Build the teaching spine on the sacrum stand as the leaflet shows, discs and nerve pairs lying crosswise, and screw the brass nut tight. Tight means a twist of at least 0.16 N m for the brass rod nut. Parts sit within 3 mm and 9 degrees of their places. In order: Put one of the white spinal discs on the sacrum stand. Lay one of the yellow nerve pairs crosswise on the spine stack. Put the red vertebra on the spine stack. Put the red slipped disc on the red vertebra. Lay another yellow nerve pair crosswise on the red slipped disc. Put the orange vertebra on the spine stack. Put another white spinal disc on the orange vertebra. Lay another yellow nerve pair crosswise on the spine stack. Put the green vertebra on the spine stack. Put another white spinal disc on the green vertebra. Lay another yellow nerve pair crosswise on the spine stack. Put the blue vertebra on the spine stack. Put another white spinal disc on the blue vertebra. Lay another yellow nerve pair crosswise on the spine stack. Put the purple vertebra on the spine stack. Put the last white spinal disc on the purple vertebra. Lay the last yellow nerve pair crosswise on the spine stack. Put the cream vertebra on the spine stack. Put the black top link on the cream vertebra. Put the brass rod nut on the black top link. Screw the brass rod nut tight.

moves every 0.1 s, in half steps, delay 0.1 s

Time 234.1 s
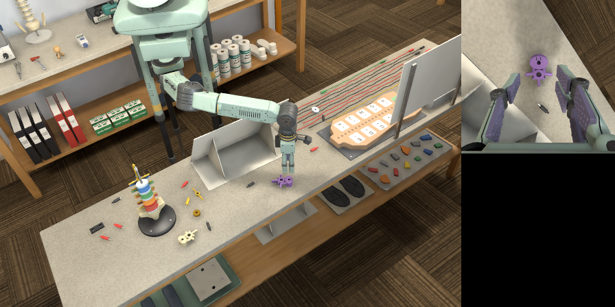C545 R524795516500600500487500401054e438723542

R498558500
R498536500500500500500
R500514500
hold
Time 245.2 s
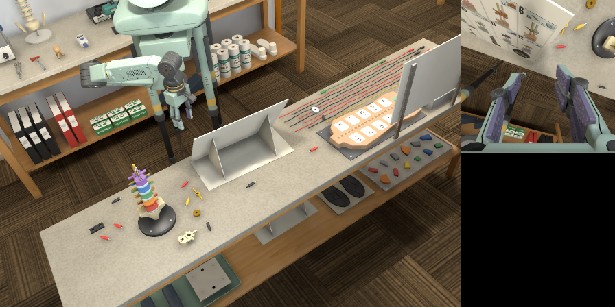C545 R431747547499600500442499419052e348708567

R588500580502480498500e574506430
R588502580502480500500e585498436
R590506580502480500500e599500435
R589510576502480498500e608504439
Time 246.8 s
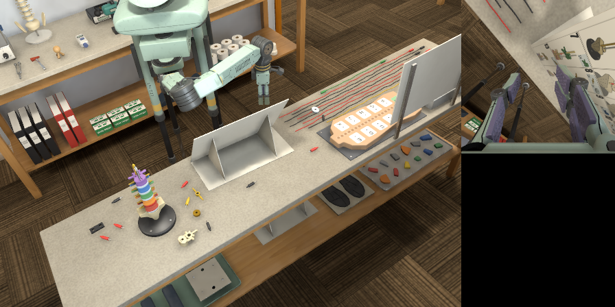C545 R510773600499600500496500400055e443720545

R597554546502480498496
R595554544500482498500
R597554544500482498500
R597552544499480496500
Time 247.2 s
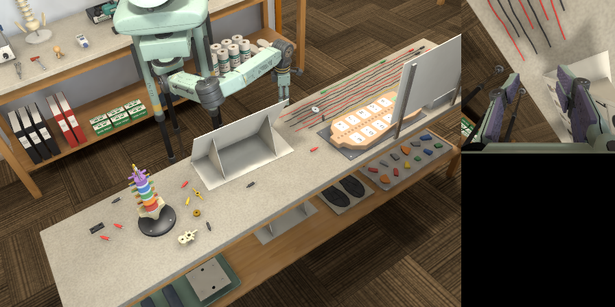C545 R531784609499600501511501401052e462727556

R597554546499480496500
R597554546500480498500
R594554542500482498500
R589552539499482496500
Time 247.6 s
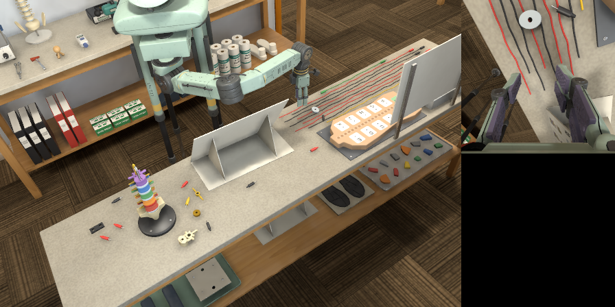C545 R551795619498600501525501403052e479736571

R579546535499484496500
R560534527499488496500
R538520515
R519510504500498498500
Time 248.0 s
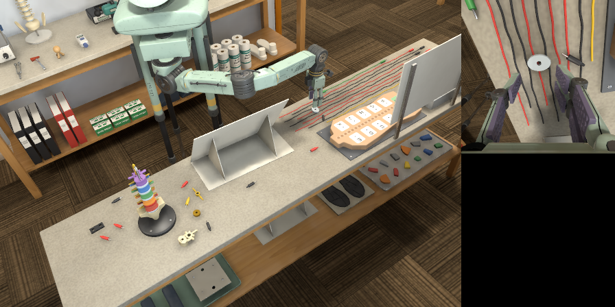C545 R566804626499600500535501406052e487741584

hold
R502502500
hold
hold
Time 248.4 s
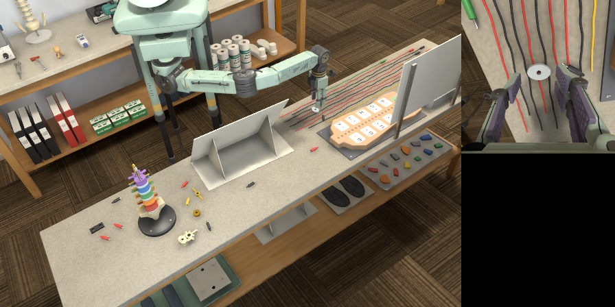C545 R568804627499600500535501407052e487742585

R500516500500498500500
R500534498500496500500
R500546498
R502546500
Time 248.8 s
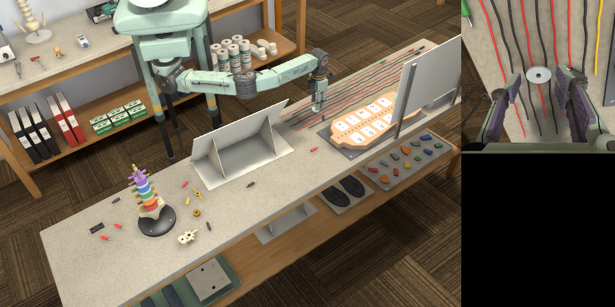C545 R568810626499600500537501407052e488745585

R500536500
R500522500
R500510500
hold
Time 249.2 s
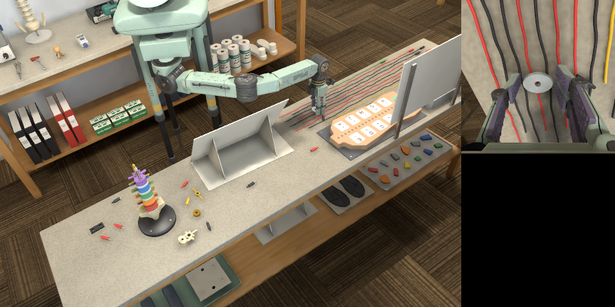C545 R568816626499600500537501407052e488748585

hold
R500500500500500500490
hold
hold
hold
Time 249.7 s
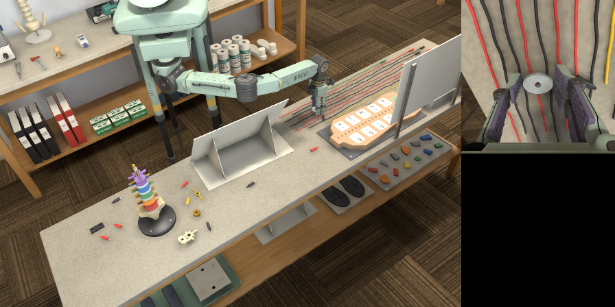C545 R568816626500600500537500407044e488747585

hold
R500500500500500500497
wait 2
R498480500
R493458497
R471434488500506500500
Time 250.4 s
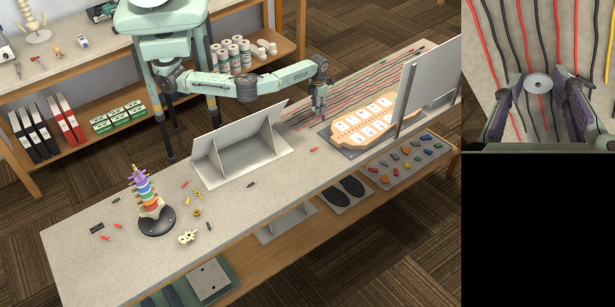C545 R567813626500600500537500407044e487745584

R444422477500512500500
R421426465500516500500
R406438460500518500500
R400444457500520502500
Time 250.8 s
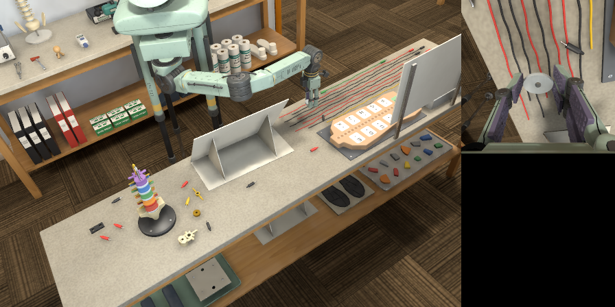C545 R554798621501600500528500404044e476735568

R398446457502520502500e425468423
R398446457500520502500
R397446455501520504500
R395444456501520504500
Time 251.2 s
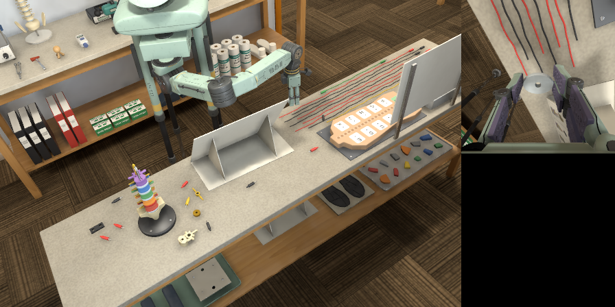C545 R532786612502600500514500401044e459727553

R398444457500520502500
R398446457500520502500
R400446457501522504500
R397444455501522504500
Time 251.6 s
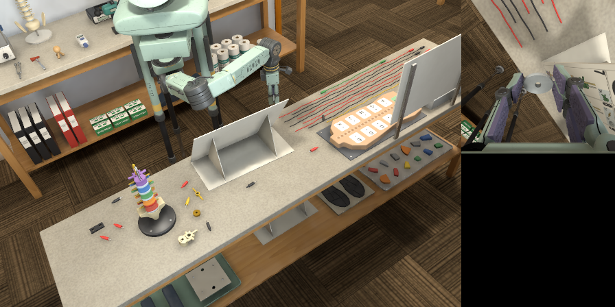C545 R510774603502600500499500400044e437719544

R398444457500520502500e394482472
R398444457500520502500e394488479
R397446455501520504500
R401448453501520504500
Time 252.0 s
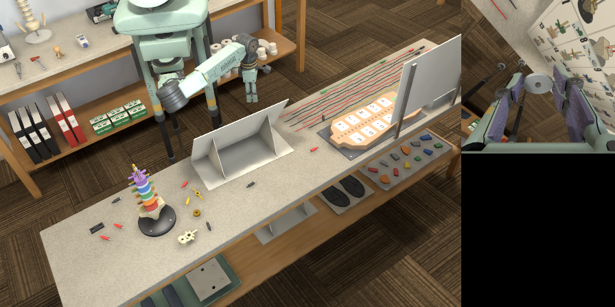C545 R488762594502600500484500401044e413716539

R401450446500522502500
R406454437500522502500
R410460428500520502500e393524505
R416466415501520504500e384510521
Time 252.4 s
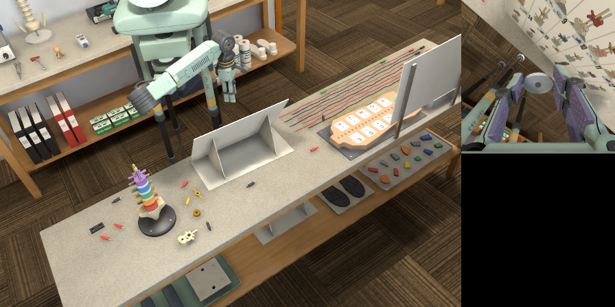C545 R467752582502600500468501405044e388718539

R423472410501522504500e386500533
R427474402500522502500e391488546
R430478398498520500500e404488550
R434480397498520500500e419480555
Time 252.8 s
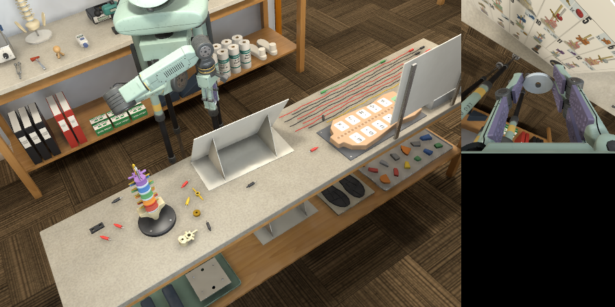C545 R450746562501600501454501411044e364717548

R436482397498520502500e438488545
R434482393498520502500e451494539
R434482395498520500500e459486539
R434480397498520500500e471486530
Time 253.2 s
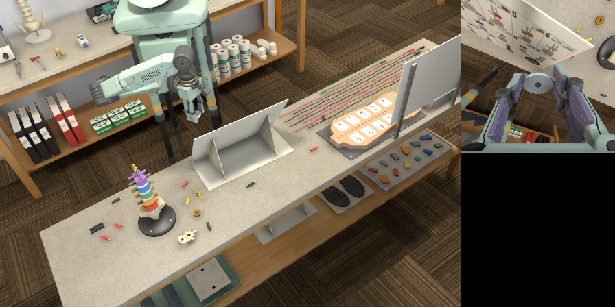C545 R436742540501600501441501419044e353715558

R434480397498522500500
R436484397498520500500
R436484395498520500500
R434482397498520502500
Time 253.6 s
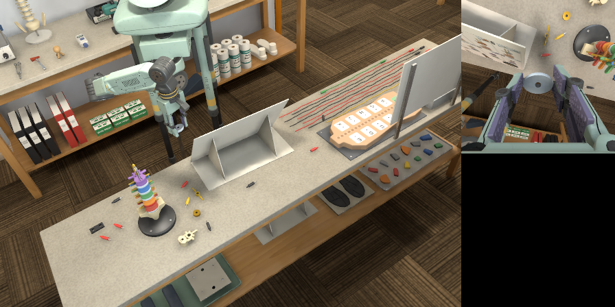C545 R422738518501600501430501429044e351715559

R435482399498520500500
R434482397498520500500
R434484395498520500500
R435488401498518502500
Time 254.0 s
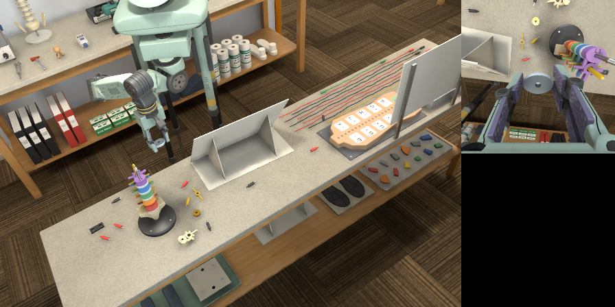C545 R407734496501600501420502440044e355714556

R437494413496514503500
R446506433496508501500
R458514455
R477516476
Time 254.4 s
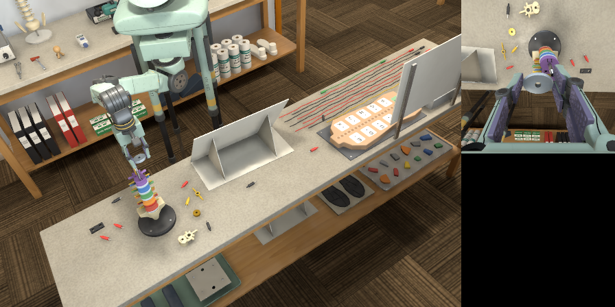C545 R394733480501600501415502447044e361714553

R492512491498500502500
R498510498
R500508500
R500510498
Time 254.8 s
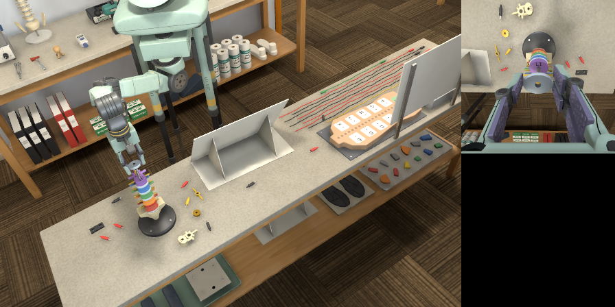C545 R392736478500600500415501447044e360715552

R500510500
R500506500
hold
hold
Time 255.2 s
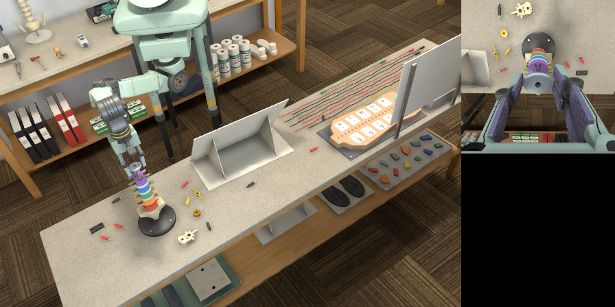C545 R392737478500600500415500447044e359715552

R500508500
R500518500
R500530500
R500540500
R500548500
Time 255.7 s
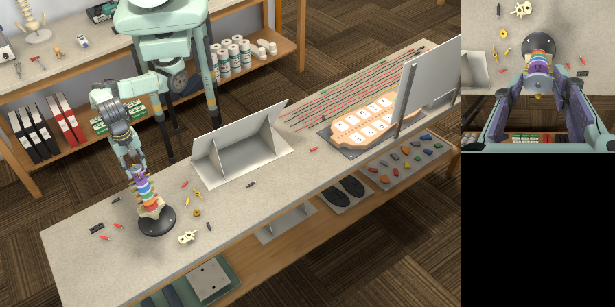C545 R393742478500600500415500447044e357719553

R500548500
R500536500
R500518500
R500508500
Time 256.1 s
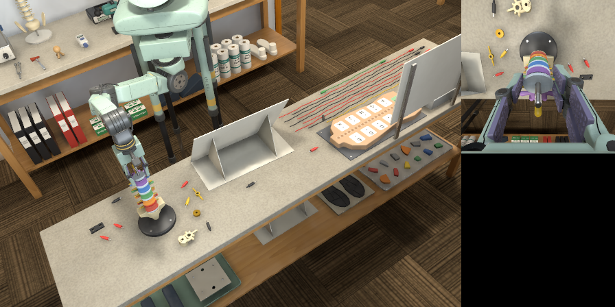C545 R392751478500600500415500447044e354722553

hold
R500502500
hold
R500502500500500500511
hold
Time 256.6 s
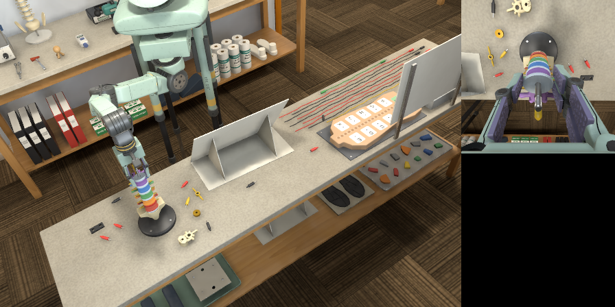C545 R393751478500600500415500447044e354722553

hold
hold
R500496500
R503484495
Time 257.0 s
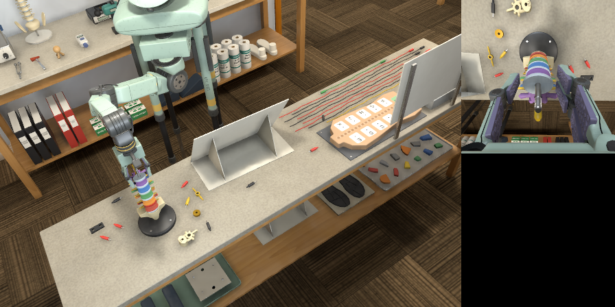C545 R392752478500600500415500447055e354722553

R511472485
R532470459500502500500
R553482440500508500506
R571516467500526500500
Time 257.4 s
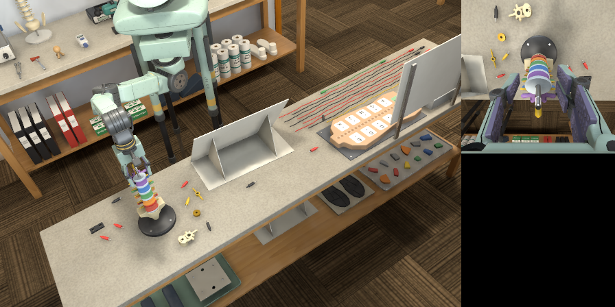C545 R397746472501600500414501448055e366719547

R575552509500544500511
R572570534500552500500
R569574541502554498506
R570578545502556498500
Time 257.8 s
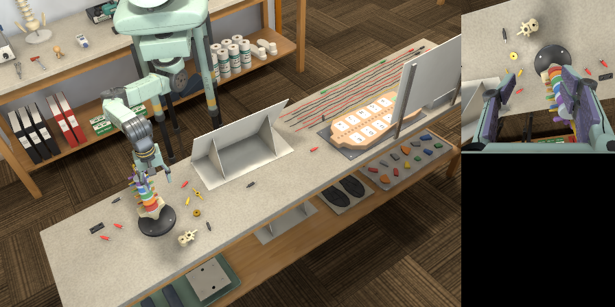C545 R413757474501600501402501478068e365725545

R563578549502554498507
R552582555504556497500
R542586559504558497508
R531586561504556497500
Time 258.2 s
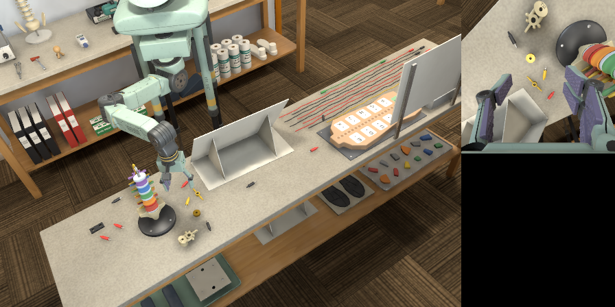C545 R426775484502600501402502520078e360731546

R519588564504556499508
R507588566504556499500
R499584567504552499505
R496574560504546499500
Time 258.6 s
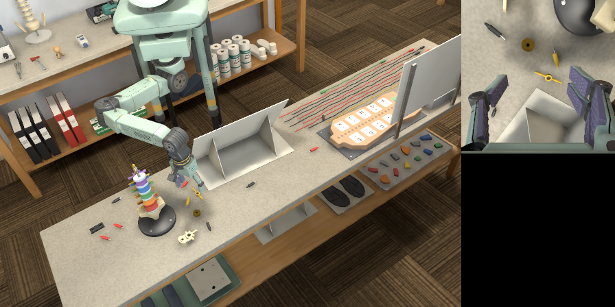C545 R429794498503600502419502558089e352737550

R495560548504538499500
R496538531504524499500
R497520517502512500500
hold
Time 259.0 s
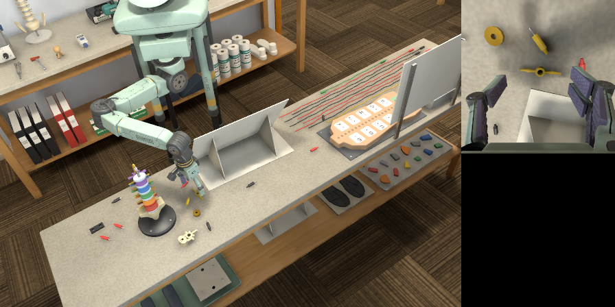C545 R429805507504600503435501576091e348740552

hold
R500500500500500500500
hold
R500502500
R500516500
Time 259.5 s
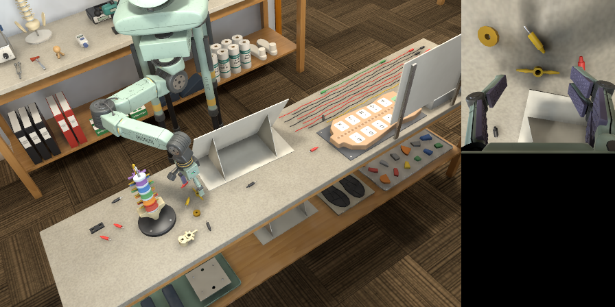C545 R429806508504600503436501577091e348740552

R502532500500502500500
R502544500
R500548500
R500536500
